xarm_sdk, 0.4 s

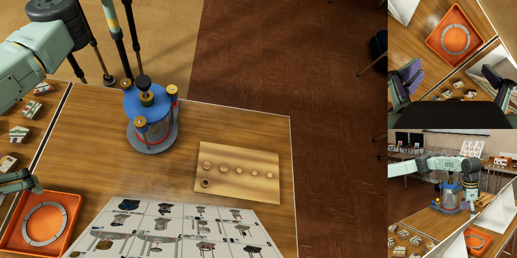R 859 121 921, 1 1 -100, 67 -75 0, 120. Base. Camera 886 491 1457, -43 4 -90, -8 99 8
arm.set_servo_cartesian([858.9, 121.4, 921.0, 179.9, -0.6, 41.7])
arm.set_gripper_position(850)
base.move(0.0, 0.0, 0.0)

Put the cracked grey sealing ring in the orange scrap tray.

arm.set_servo_cartesian([792.1, 95.4, 965.6, 179.9, -0.1, 41.7])
